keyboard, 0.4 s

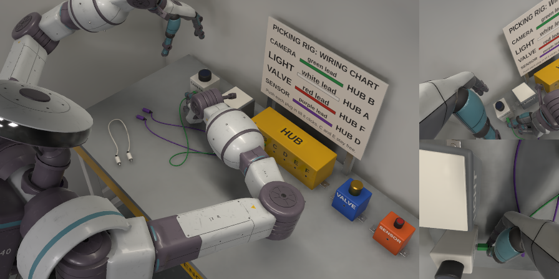R -76 1160 1261, -31 14 94, -16 97 -19, 0, tips 16 55 151, 24 74 156, 8 56 79. L -87 903 1237, 0 100 0, -75 0 -67, 119, tips 22 14 152, 30 -130 154, 6 -130 154. Base. Camera 1209, 0 74 67, 100 0 0

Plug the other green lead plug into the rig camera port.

R> d1 r2 w1
